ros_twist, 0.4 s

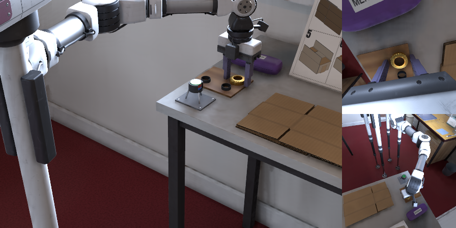R 804 -327 18, 0 0 -100, -27 -96 0, 57. Base. Camera -542 -717 785, 77 34 -54, 40 -92 -1

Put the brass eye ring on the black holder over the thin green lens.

twist: {linear: {x: 0.000, y: 0.000, z: 0.012}, angular: {x: 0.00, y: 0.00, z: 0.00}}
gripper: {position: 0.036}
cmd_vel: {linear: {x: 0.000, y: 0.000}, angular: {z: 0.000}}
